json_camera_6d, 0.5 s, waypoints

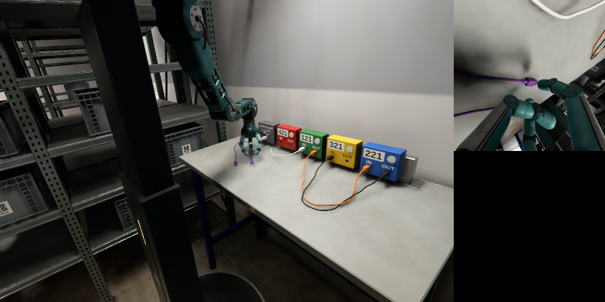R 122 11 1103, 4 95 -30, -11 -30 -95, 37, tips 0 29 106, 22 13 153, -22 13 153. Base. Camera 479, -10 -92 -38
{"arm": {"position": [0.122, 0.011, 1.103], "rotation": [0.993, -0.072, -0.090, -0.107, -0.299, -0.948], "gripper": 0.037, "thumb": [0.000, 0.029, 0.106], "index": [0.022, 0.013, 0.153], "middle": [-0.022, 0.013, 0.153]}, "base": [0.000, 0.000, 0.000]}

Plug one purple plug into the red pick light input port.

{"arm": {"position": [0.123, 0.045, 1.099], "rotation": [0.993, -0.068, -0.101, -0.117, -0.297, -0.948], "gripper": 0.036, "thumb": [0.000, 0.029, 0.106], "index": [0.022, 0.013, 0.152], "middle": [-0.022, 0.013, 0.153]}, "base": [0.000, 0.000, 0.000]}
